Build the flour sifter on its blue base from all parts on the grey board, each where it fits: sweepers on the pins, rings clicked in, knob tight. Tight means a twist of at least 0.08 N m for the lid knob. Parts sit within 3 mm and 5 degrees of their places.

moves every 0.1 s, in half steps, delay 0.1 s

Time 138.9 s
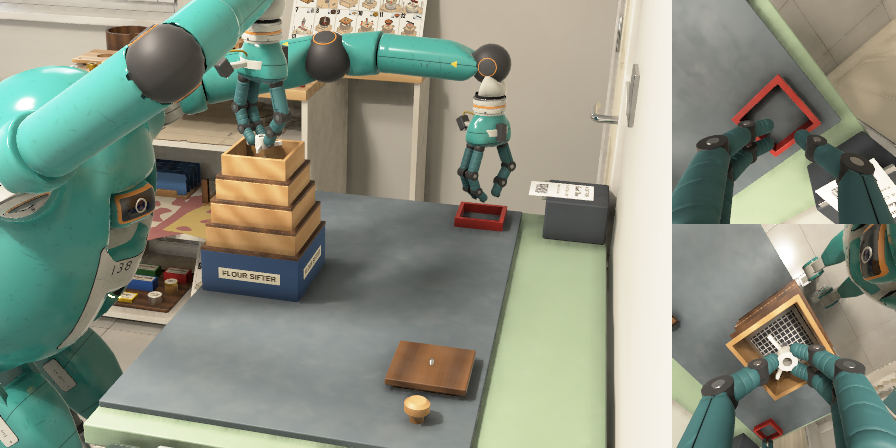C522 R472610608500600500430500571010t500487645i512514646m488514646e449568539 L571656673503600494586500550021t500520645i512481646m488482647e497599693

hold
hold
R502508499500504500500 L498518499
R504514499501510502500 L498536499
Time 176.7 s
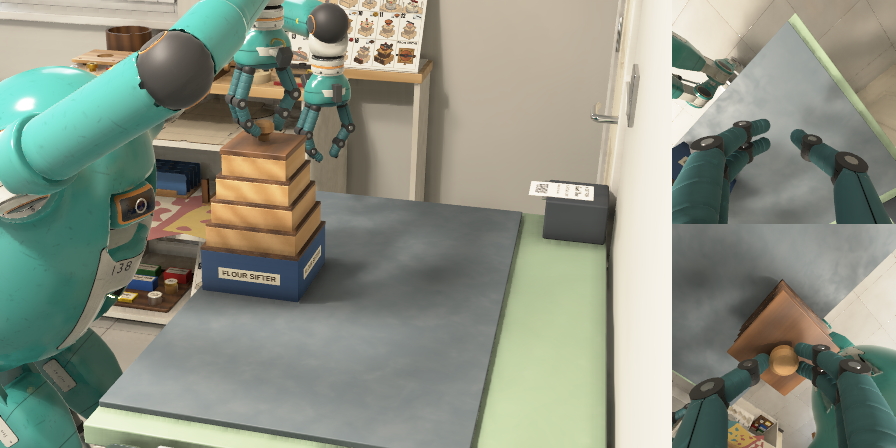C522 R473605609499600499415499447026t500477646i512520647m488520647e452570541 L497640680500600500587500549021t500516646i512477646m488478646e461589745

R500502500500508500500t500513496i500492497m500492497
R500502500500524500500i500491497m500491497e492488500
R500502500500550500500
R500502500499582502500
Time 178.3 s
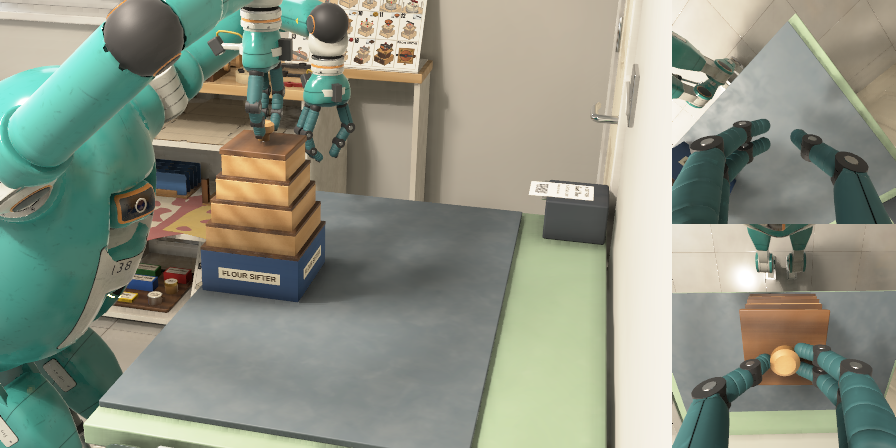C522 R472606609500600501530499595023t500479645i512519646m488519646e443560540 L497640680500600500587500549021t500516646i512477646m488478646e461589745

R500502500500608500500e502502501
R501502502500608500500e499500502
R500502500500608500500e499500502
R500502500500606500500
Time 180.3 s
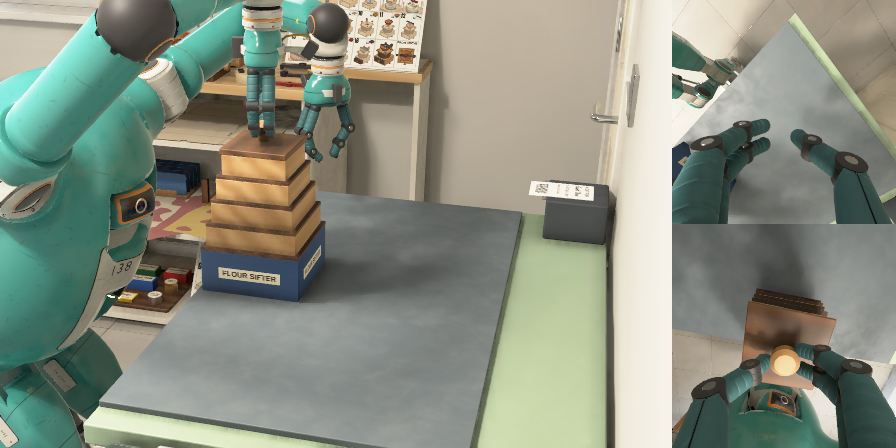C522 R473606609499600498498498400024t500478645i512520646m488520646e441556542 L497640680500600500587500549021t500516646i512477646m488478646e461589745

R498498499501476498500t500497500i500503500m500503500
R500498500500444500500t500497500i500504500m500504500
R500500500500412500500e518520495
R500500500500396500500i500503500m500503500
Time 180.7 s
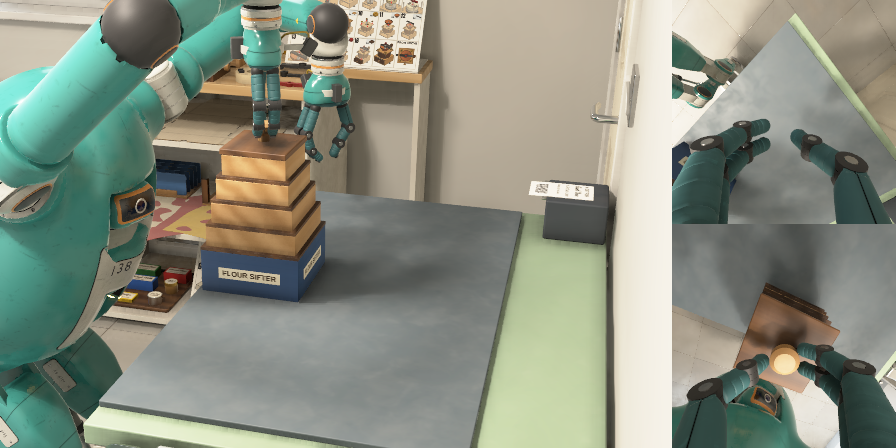C522 R472606609500600498529499404031t500475645i512523646m488523646e442558542 L497640680500600500587500549021t500516646i512477646m488478646e461589745

R500500500500392500500t500499500
R500502500500392500500m500502500
R500500500500392500500i500501500e518526495
R498500499500394500500
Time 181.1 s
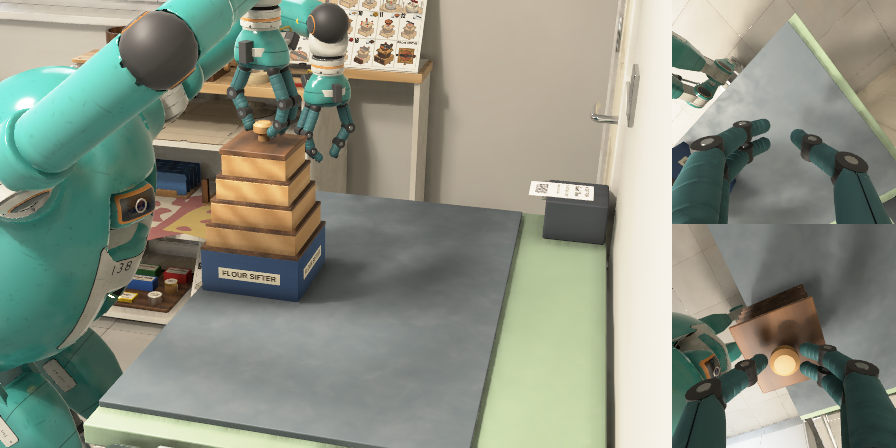C522 R472606609501600499589499454034t500474645i512525646m488525646e447564540 L497640680500600500587500549021t500516646i512477646m488478646e461589745

R498500499500392500500
R500500500500392500500t500499500
R502500499500394500500e507510498
R502500499500394500500e501504496
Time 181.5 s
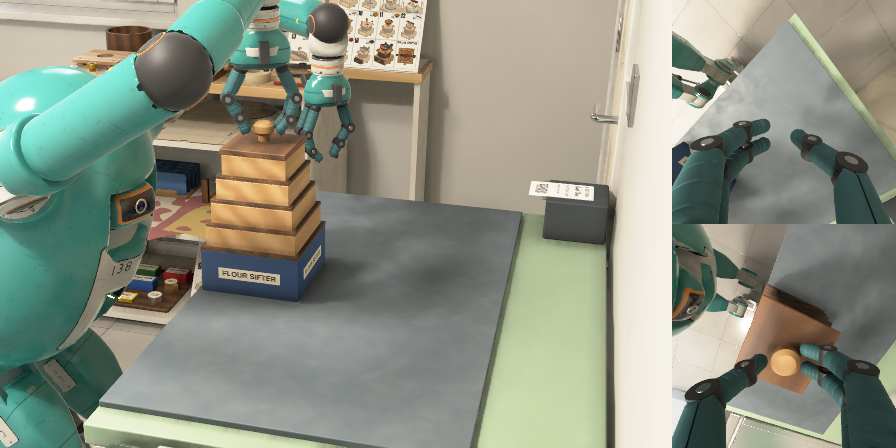C522 R472606609501600500595499532035t500473645i512526646m488526646e451570540 L497640680500600500587500549021t500516646i512477646m488478646e461589745

R500500500500392500500e499500498
R500502500500392500500e501504498
R500498500501392498500e499500498
R501500498500394500500e498498499
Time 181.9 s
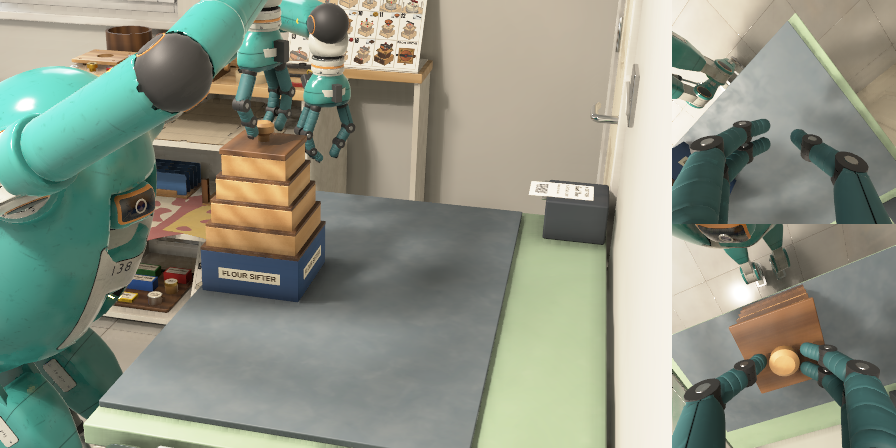C522 R472606609500600501544499590036t500473645i512526646m488526646e451570539 L497640680500600500587500549021t500516646i512477646m488478646e461589745

R500500500500394500500e502502501
R502500501500392500500e502502501
R502500501500392500500e503502503
R500500500500392500500e499498502
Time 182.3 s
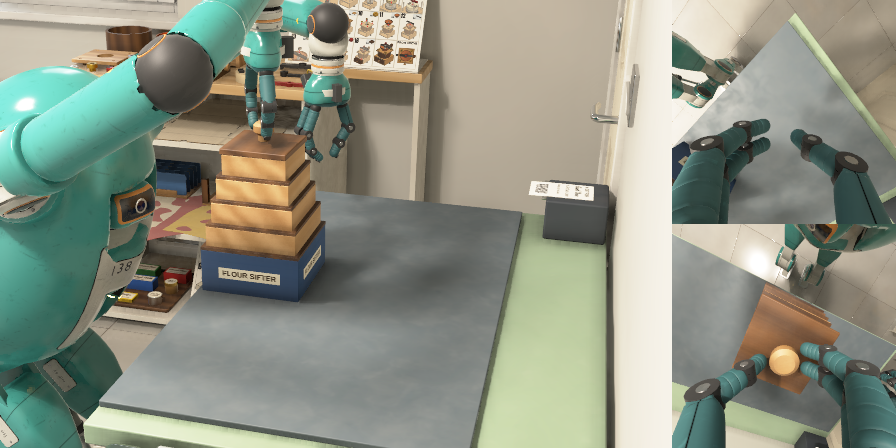C522 R473606609499600501467498594036t500473645i512526646m488526646e452571539 L497640680500600500587500549021t500516646i512477646m488478646e461589745

R500500500500392500500e501500502
R502500501501392498500e501498504
R501500502500392500500e499496504
R499500502500392500500e501498504
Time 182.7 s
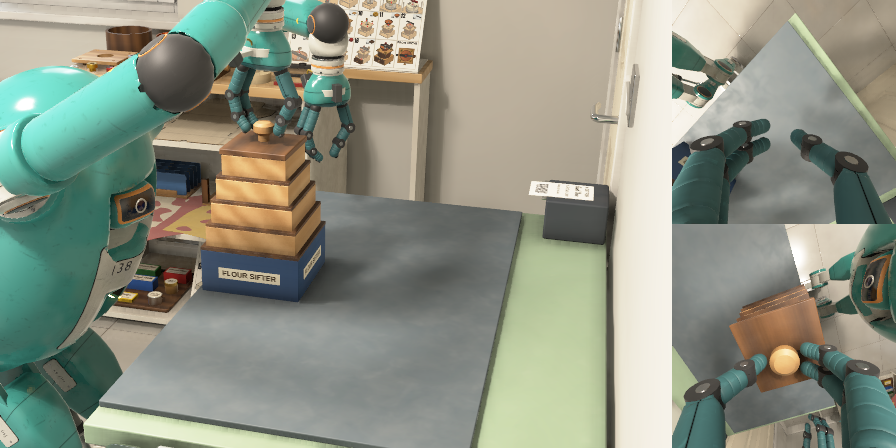C522 R473606609498600501409498542036t500473645i512526646m488526646e452571540 L497640680500600500587500549021t500516646i512477646m488478646e461589745

R499500502500392500500e499496504
R500502500500392500500e501500502
R500500500500398500500e498496501
R500500500500436500500
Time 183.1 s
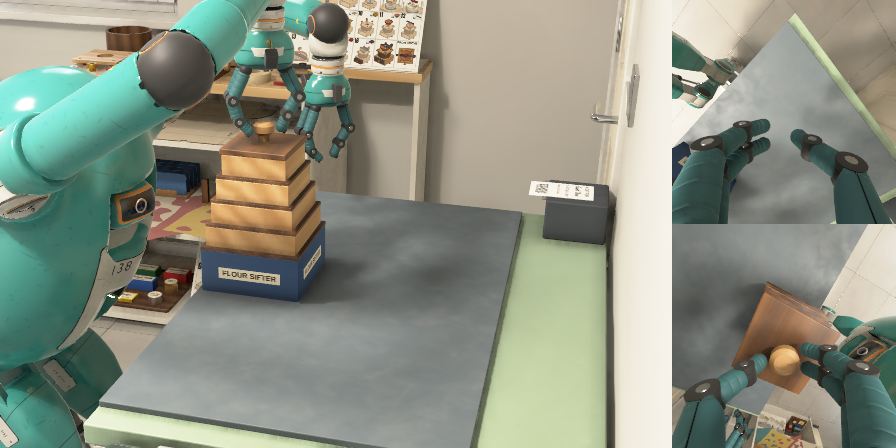C522 R473606609498600499406498465036t500473645i512526646m488526646e452570541 L497640680500600500587500549021t500516646i512477646m488478646e461589745

R500500500501476498500
hold
R500500500500500500500
Rt500503500i500496500m500496500
Rt500504500
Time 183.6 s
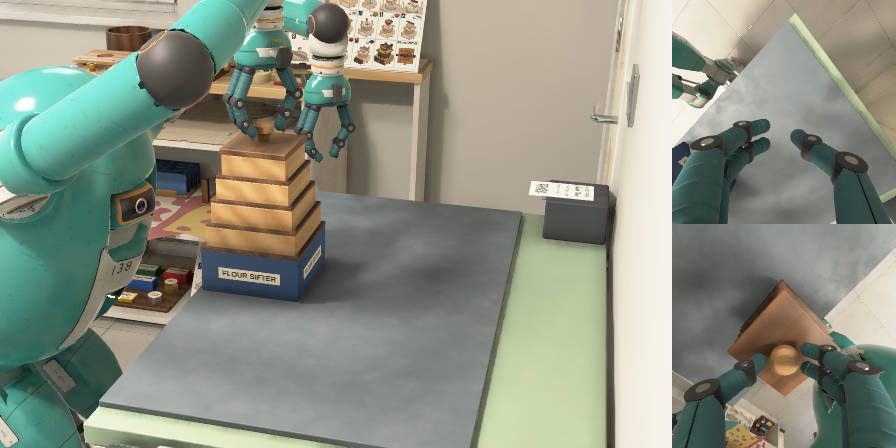C522 R473606609499600499415498448036t500473645i512526646m488526646e452570541 L497640680500600500587500549021t500516646i512477646m488478646e461589745

Rt500504500i500496500m500496500
Rt500504500i500496500m500496500
Rt500504500i500496500m500496500
Rt500499500i500495500m500496500
R500500500500504500500t500501500i500499500m500499500
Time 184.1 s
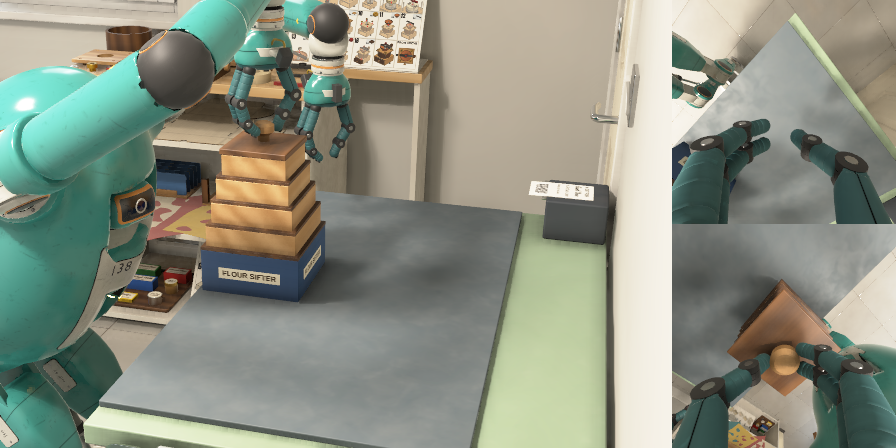C522 R473606609498600499415498448026t500477646i512521647m488520647e452570541 L497640680500600500587500549021t500516646i512477646m488478646e461589745

R500502500500516500500t500507498i500496499m500496499
R500502500500536500500t500512496i500493497m500494497
R500502500500566500500t500513496i500492497m500492497e485480496
R500502500500592500500i500491497
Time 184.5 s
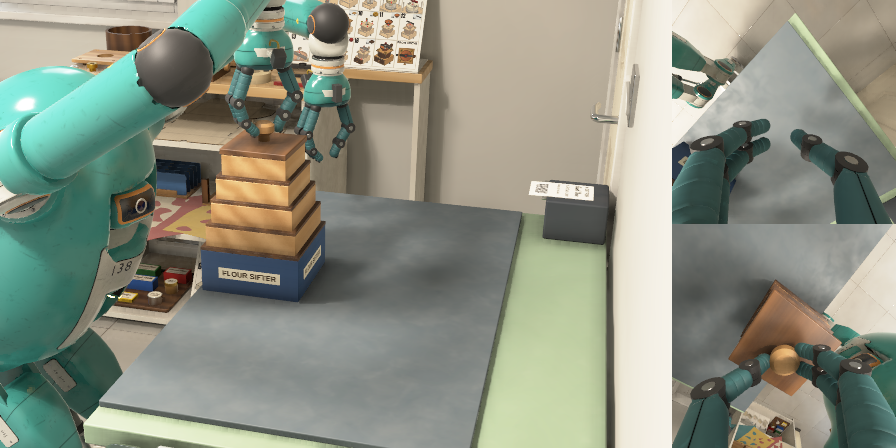C522 R473606609498600499406498465024t500478645i512520646m488519646e451569541 L497640680500600500587500549021t500516646i512477646m488478646e461589745

R500502500500604500500m500492498e476470497
R501502498500606500500
R499502498500606500500e475472499
R498502499500606500500
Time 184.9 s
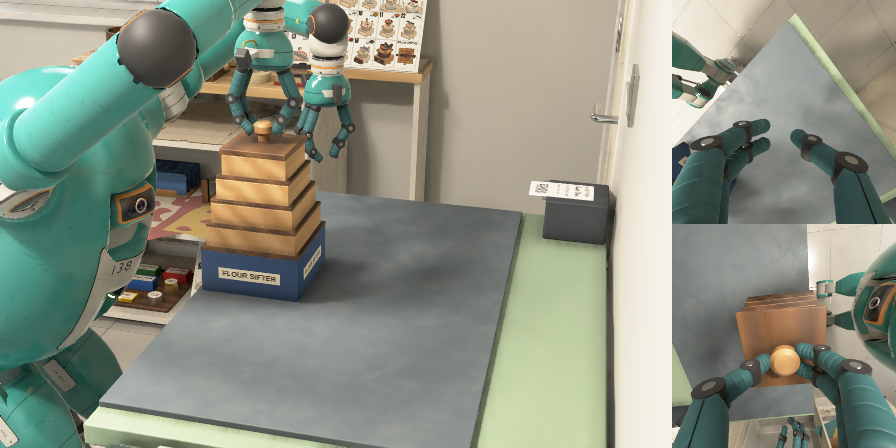C522 R473606609499600500408499539023t500479645i512520646m488519646e447563540 L497640680500600500587500549021t500516646i512477646m488478646e461589745

R498502499500606500500e486486498
R500502500500606500500
R500502500500608500500e497498497
R498502499500608500500e501504496
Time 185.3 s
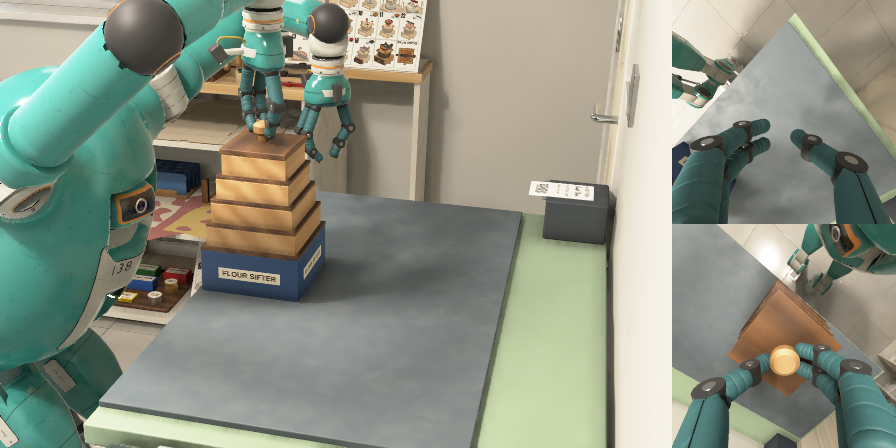C522 R473606609500600501463499593023t500478645i512519646m488519646e443559540 L497640680500600500587500549021t500516646i512477646m488478646e461589745

R500502500502606501500
R500502500500606500500e499500498
R499502502500606500500e506506500
R499502502500606500500e502502501
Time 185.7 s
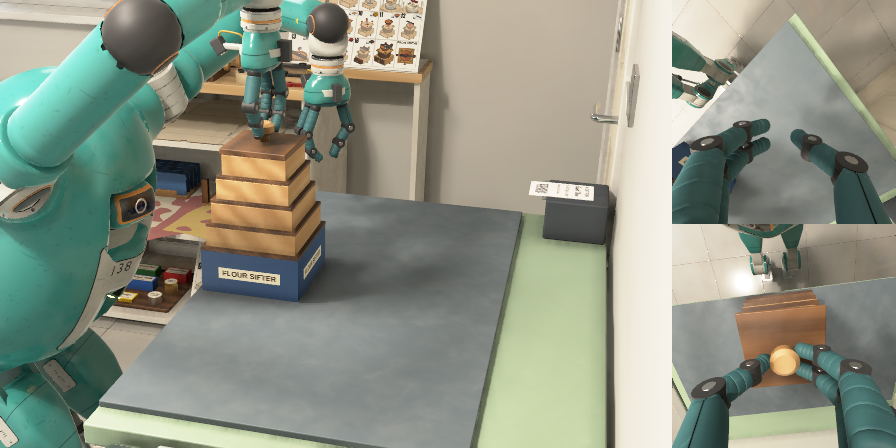C522 R473606609501600501540499592023t500479645i512519646m488519646e443559540 L497640680500600500587500549021t500516646i512477646m488478646e461589745

R500502500500608500500e502502501
R500502500500606500500
R500502500500608500500e499498502
R500502500500606500500e504504501
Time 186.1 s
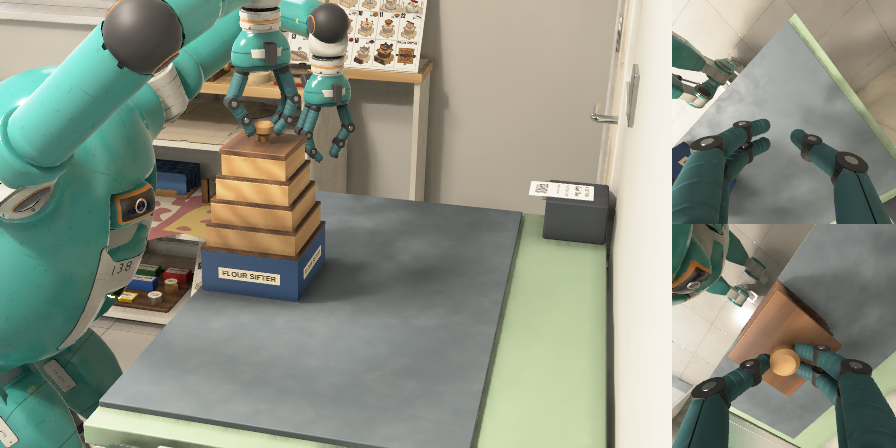C522 R472606609501600500593499536023t500479645i512520646m488519646e443559540 L497640680500600500587500549021t500516646i512477646m488478646e461589745

R500502500500606500500
R500502500500608500500e501500502
R502502501500608500500e504502501
R502502501500606500500e503502503
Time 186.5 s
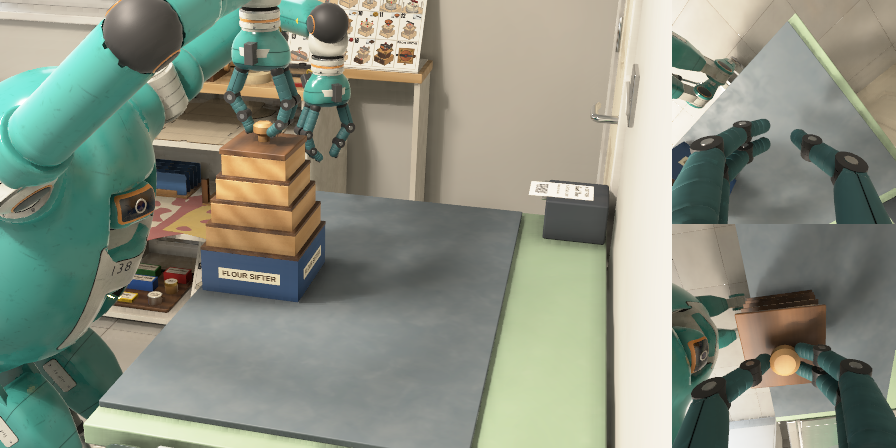C522 R472606609501600499591499459023t500479645i512520646m488519646e443559541 L497640680500600500587500549021t500516646i512477646m488478646e461589745

R502502501500606500500e501500502
R500502500500606500500e499498502
R500502500500608500500
R500502500500600500500
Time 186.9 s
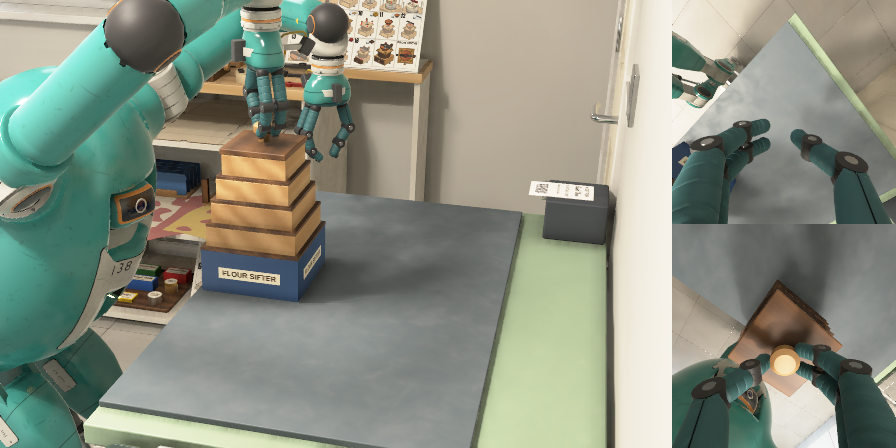C522 R472606609500600498535499406023t500479645i512520646m488519646e443559541 L497640680500600500587500549021t500516646i512477646m488478646e461589745

R501500498500564500500
R501500498500524500500
hold
hold
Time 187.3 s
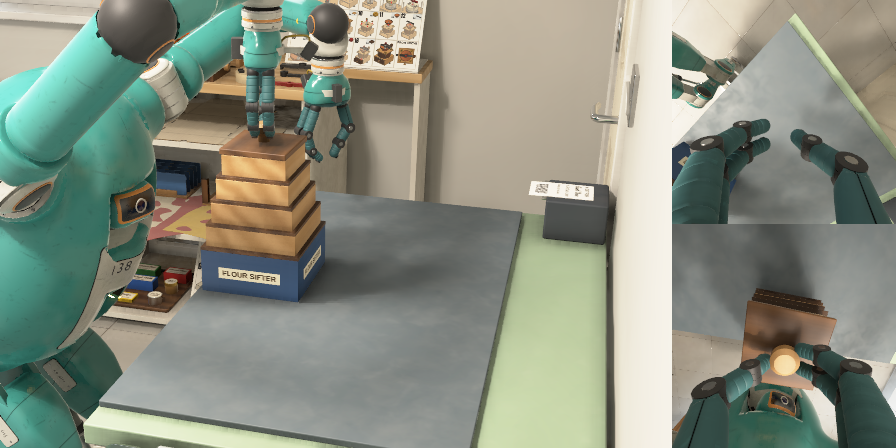C522 R472606609500600499497499400023t500478645i512519646m488519646e441556542 L497640680500600500587500549021t500516646i512477646m488478646e461589745

R500500500500496500500t500509497i500493498m500494498
R500500500500494500500t500503499i500498499m500498499
R500500500500488500500t500499500i500501500m500501500
R500498500500476500500t500498500i500502500m500502500
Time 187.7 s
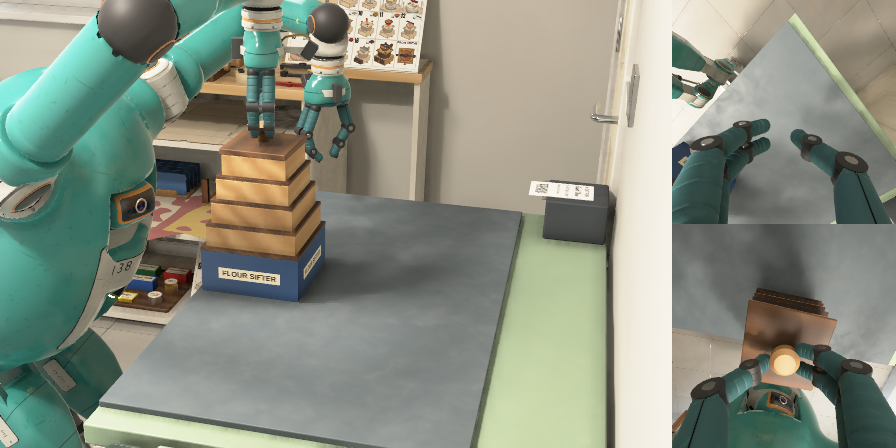C522 R472606609500600499500499400025t500478645i512520646m488519646e441556542 L497640680500600500587500549021t500516646i512477646m488478646e461589745

R500498500500444500500t500497500i500503500m500503500
R500500500500412500500t500497500i500504500m500504500e516518496
R500502500500396500500i500503500
R500500500500392500500m500503500
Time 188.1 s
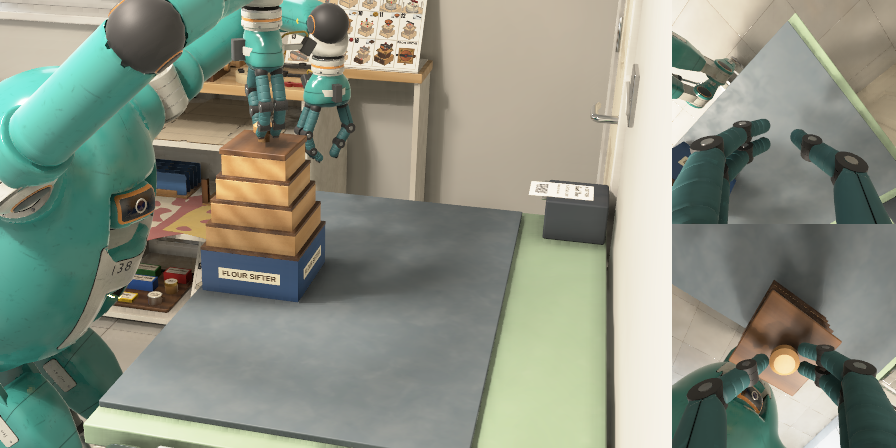C522 R472606609500600498546498411032t500474645i512524646m488523646e443559541 L497640680500600500587500549021t500516646i512477646m488478646e461589745

R498500499500392500500t500499500i500501500
R500500500500394500500i500501500m500502500e518526495
R500500500500394500500
R500500500500392500500
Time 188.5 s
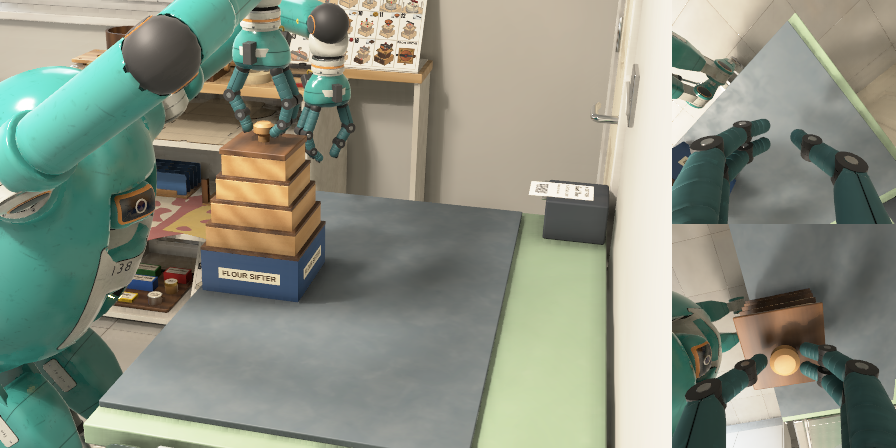C522 R472606609501600499596499471035t500473645i512525647m488525646e448565540 L497640680500600500587500549021t500516646i512477646m488478646e461589745

R500500500500392500500
R501500498500392500500e507512496
R501500498500394500500e501504496
R500500500500394500500e499500498
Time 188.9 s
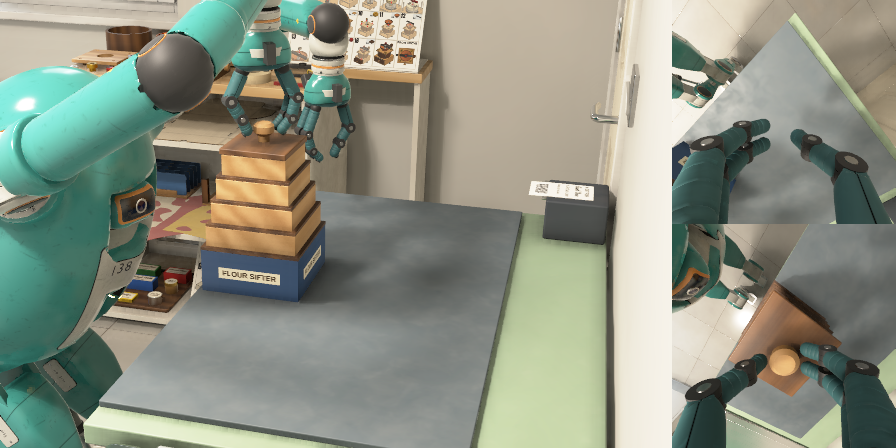C522 R472606609501600500587499548035t500473645i512526647m488526646e452571540 L497640680500600500587500549021t500516646i512477646m488478646e461589745

R500502500500394500500e501504498
R500498500500392500500e499500498
R500500500500392500500e498498499
R502500501500392500500e500500500
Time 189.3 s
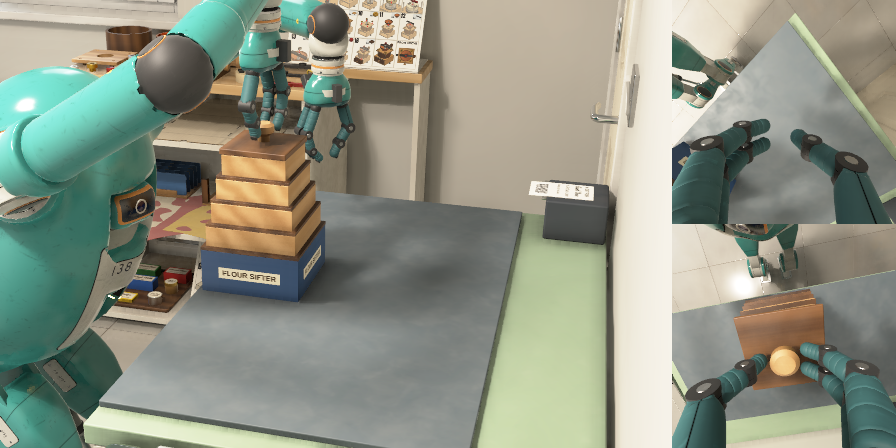C522 R472606609500600501527499596035t500473645i512526647m488526646e452571539 L497640680500600500587500549021t500516646i512477646m488478646e461589745

R502500499500392500500e498498499
R502500501500394500500e504504501
R500500500500394500500e501500502
R500502500500392500500e501500502
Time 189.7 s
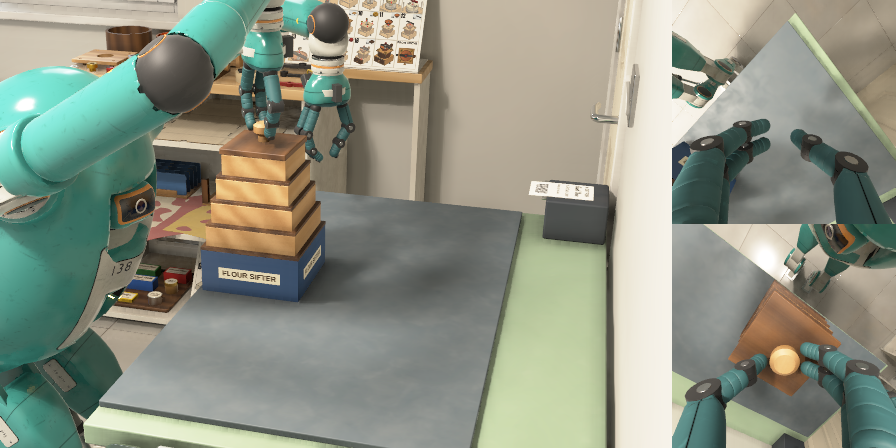C522 R473606609499600501451498587035t500473645i512526647m488526646e452571539 L497640680500600500587500549021t500516646i512477646m488478646e461589745

R500500500501392498500e501500502
R501500502500392500500e499496504
R501500502500392500500e501498504
R499500502500392500500e499496504
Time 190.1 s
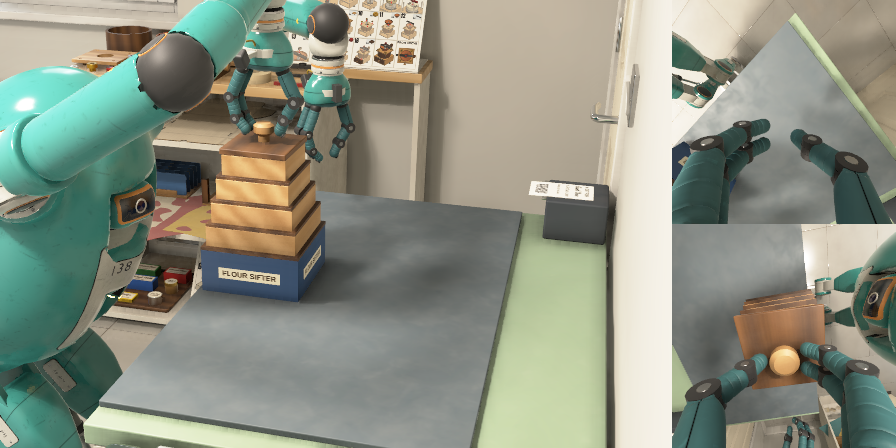C522 R473606609498600500403498526035t500473645i512526647m488526646e452571540 L497640680500600500587500549021t500516646i512477646m488478646e461589745

R500500500500392500500e499498502
R500500500500400500500e498496501
R500500500500436500500
hold
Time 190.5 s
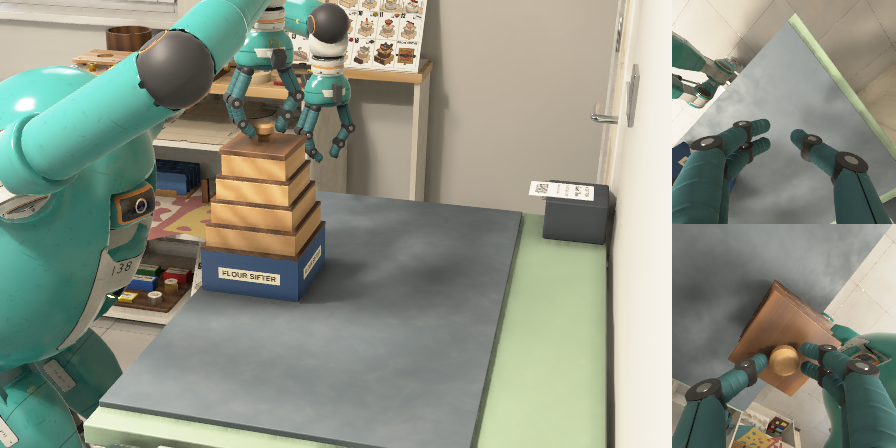C522 R473606609498600499411498454035t500473645i512526647m488526646e452570541 L497640680500600500587500549021t500516646i512477646m488478646e461589745

R500500500500496500500
hold
hold
Rt500504500i500496500m500496500
Rt500505500i500495500
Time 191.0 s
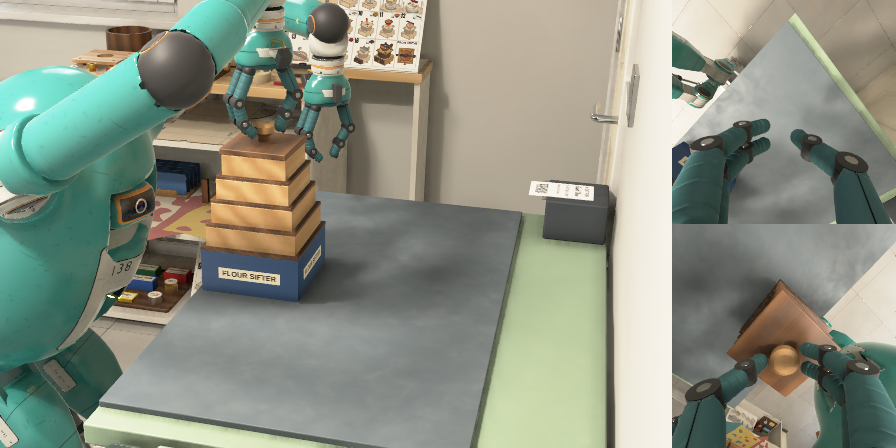C522 R473606609498600499413498450035t500473645i512526647m488526646e452570541 L497640680500600500587500549021t500516646i512477646m488478646e461589745

Rt500505500i500495500m500496500
Rt500505500i500495500m500496500
Rt500499500i500495500m500496500
Ri500500499m500496500
Rt500505499i500498499m500499500
Rt500511497i500495499m500497499
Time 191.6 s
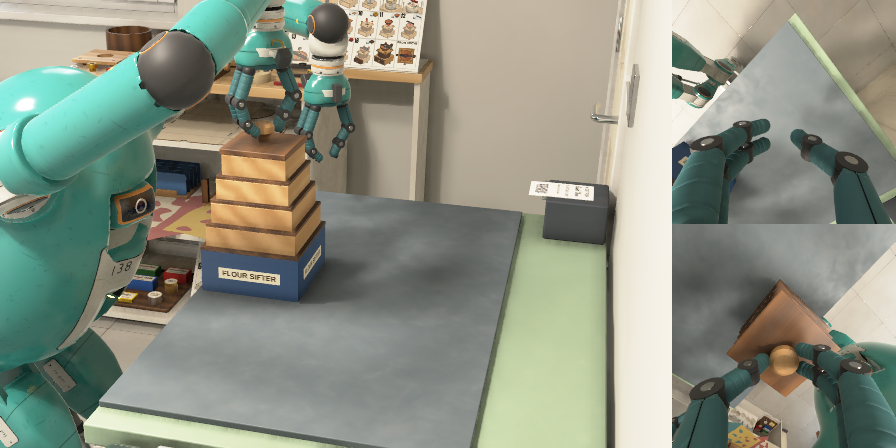C522 R473606609498600499413498450026t500477646i512520646m488520647e452570541 L497640680500600500587500549021t500516646i512477646m488478646e461589745

Rt500513496i500493498m500495498
Rt500509497i500494498
R498500499500504500500t500509497i500493498m500494498
R500500500500516500500
R500502500500536500500e490488497
R500502500500566500500
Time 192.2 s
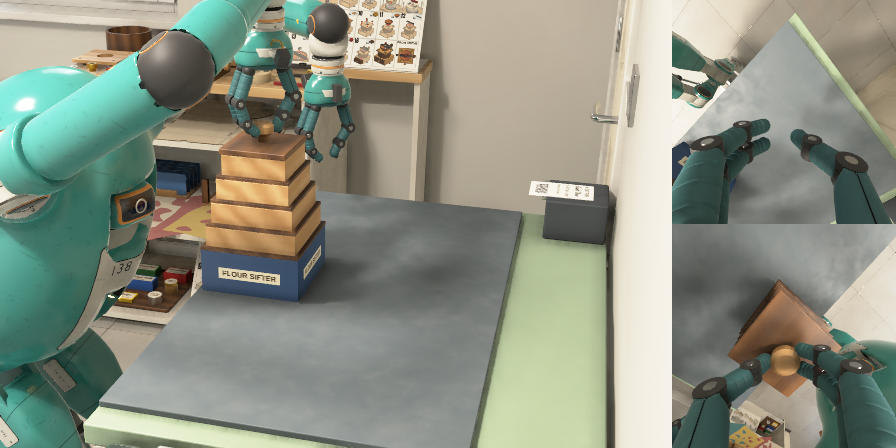C522 R473606609498600499411498454024t500479645i512520646m488520646e452570541 L497640680500600500587500549021t500516646i512477646m488478646e461589745

R500502500500592500500e478474496
R500502500500604500500
R500502500500604500500t500510497i500492498m500493498e476472497
R500502500500606500500t500511496i500491497m500492497
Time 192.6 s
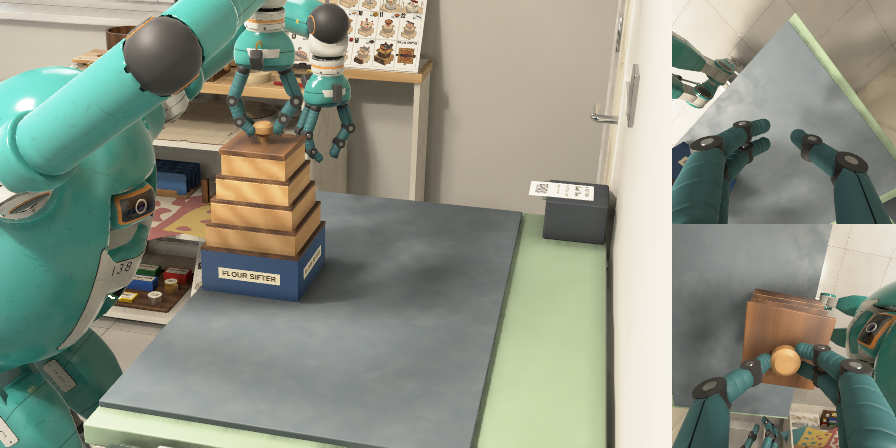C522 R473606609498600500401498514024t500479645i512520646m488520646e448565540 L497640680500600500587500549021t500516646i512477646m488478646e461589745

R499502502500606500500t500512496
R499502502500606500500
R500502500500606500500m500492498e490490497
R500502500500606500500e499498498
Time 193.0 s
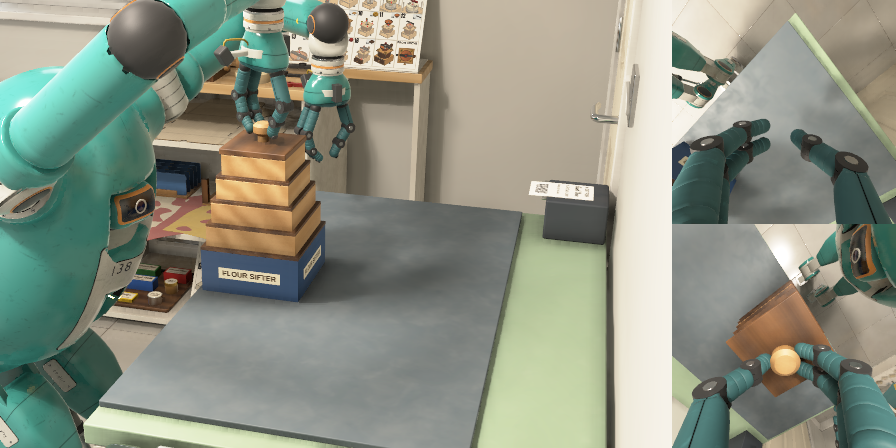C522 R473606609499600501439498580023t500479645i512519646m488520646e444560540 L497640680500600500587500549021t500516646i512477646m488478646e461589745

R500502500500606500500e501502498
R499502502500606500500e498498499
R501502502500606500500e501502498
R502502501500606500500
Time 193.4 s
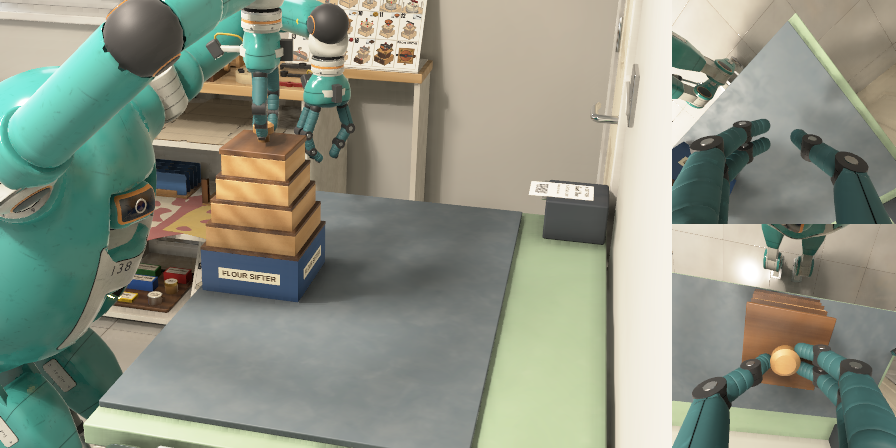C522 R472606609500600501514499599023t500479645i512519646m488520646e443560540 L497640680500600500587500549021t500516646i512477646m488478646e461589745

R500502500500608500500e500500500
R500502500500606500500e502502501
R502502501500606500500e503502503
R502502501500606500500e503502503
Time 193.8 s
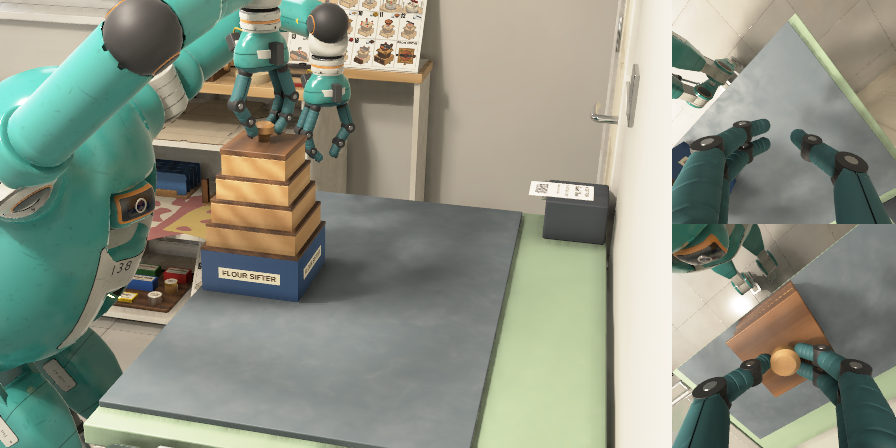C522 R472606609501600501580499560023t500479645i512519646m488520646e443559540 L497640680500600500587500549021t500516646i512477646m488478646e461589745

R500502500500606500500
R501502498500606500500e498496501
R501502498500606500500e504502501
R501502498500606500500e501500502
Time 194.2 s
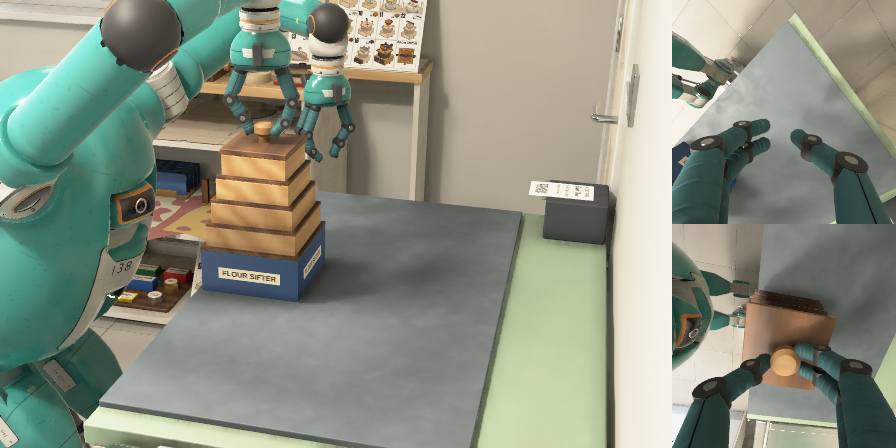C522 R472606609501600500599499486023t500479645i512519646m488520646e442559540 L497640680500600500587500549021t500516646i512477646m488478646e461589745

R501502498500606500500e501502502
R501502498500608500500e501500504
R501502498500608500500e501500502
R501502498500606500500
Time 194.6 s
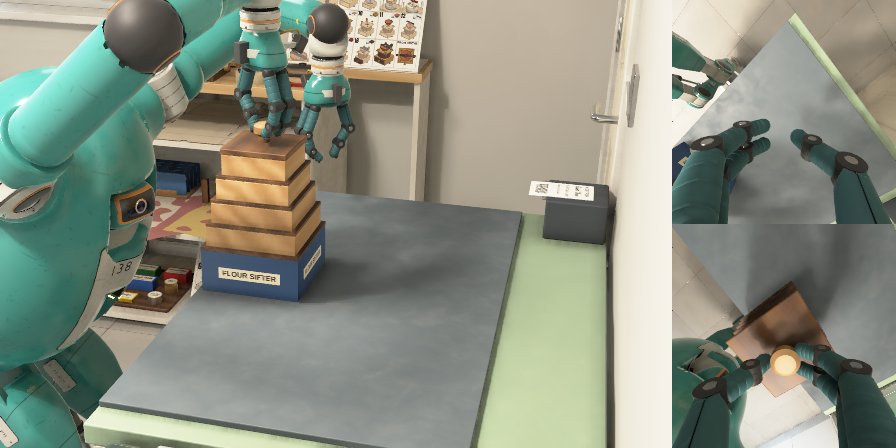C522 R472606609501600499560499420023t500479645i512519646m488520646e443559541 L497640680500600500587500549021t500516646i512477646m488478646e461589745

R501502498499598502500
R500502500499564502500
R500502500500524500500
hold
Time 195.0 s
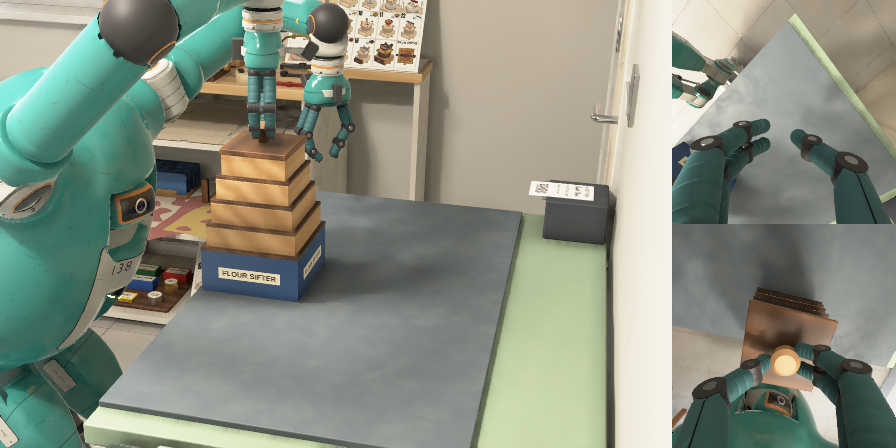C522 R473606609499600498499498400023t500479645i512519646m488520646e441557542 L497640680500600500587500549021t500516646i512477646m488478646e461589745

hold
R498500499t500506498i500496499m500496499
R498500499500494500500t500499500i500499500m500499500
R498500499500486500500t500499500i500501500m500501500
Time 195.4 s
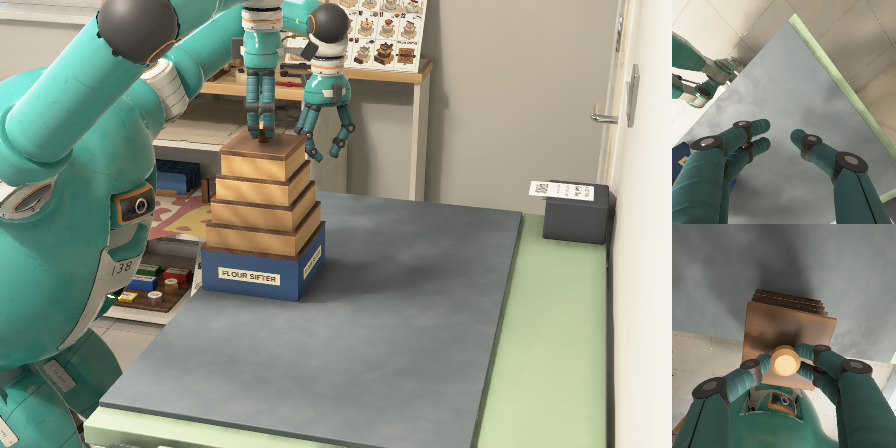C522 R472606609500600498497498400024t500479645i512520646m488520646e441556542 L497640680500600500587500549021t500516646i512477646m488478646e461589745

R500498500500474500500t500498500i500503500m500503500
R500498500500444500500t500497500i500504500m500504500
R500500500500412500500t500497500m500504500e516520494
R500502500500398500500i500503500
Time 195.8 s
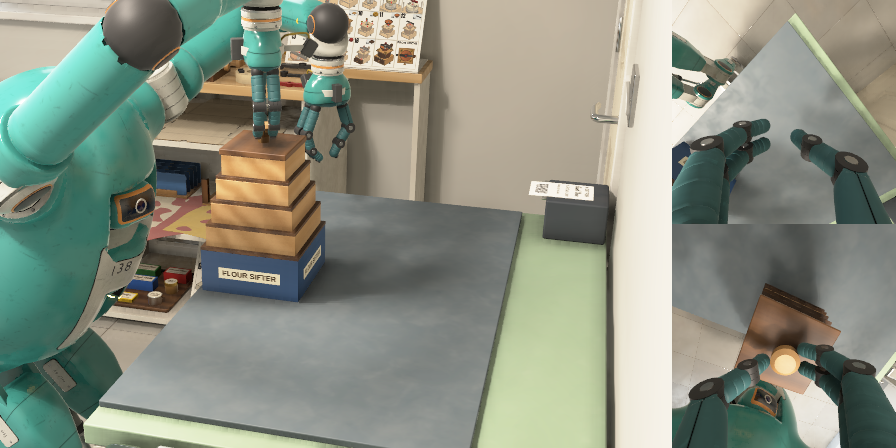C522 R472606609500600498528498404031t500475646i512523646m488523646e443558541 L497640680500600500587500549021t500516646i512477646m488478646e461589745

R500500500500394500500m500502500
R498500499500394500500t500499500
R500500500500394500500i500501500e518524495
R500500500500394500500
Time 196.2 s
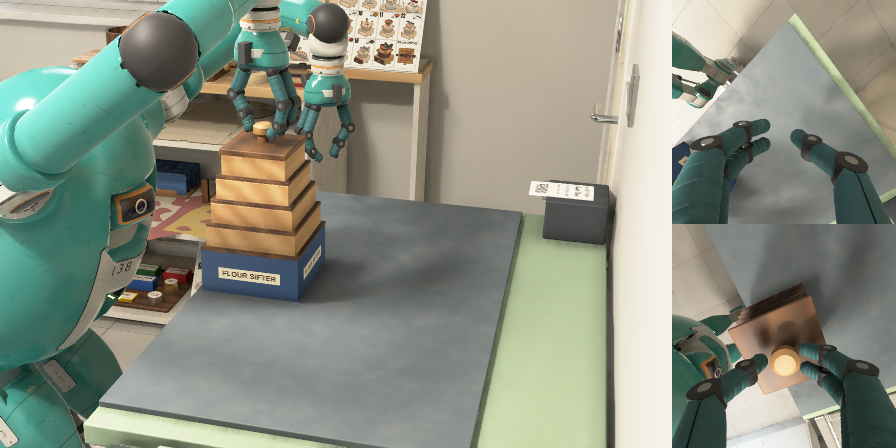C522 R472606609501600499588499452035t500473646i512525646m488526647e447564540 L497640680500600500587500549021t500516646i512477646m488478646e461589745

R500500500500394500500
R500502500500394500500
R500500500500394500500e507512498
R500500500500394500500e502504499
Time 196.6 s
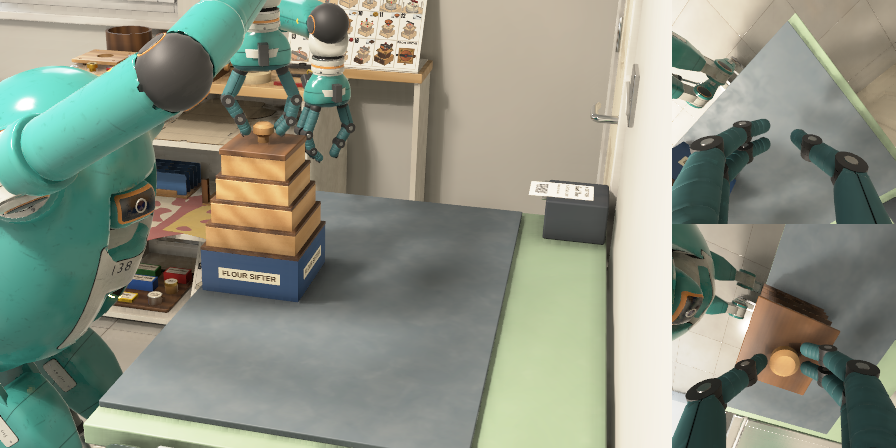C522 R472606609501600500596499528035t500473646i512526646m488526647e452570540 L497640680500600500587500549021t500516646i512477646m488478646e461589745

R500498500500394500500e499500498
R501500498500394500500e501502498
R502500499500394500500e499500498
R502500501500394500500e498498499
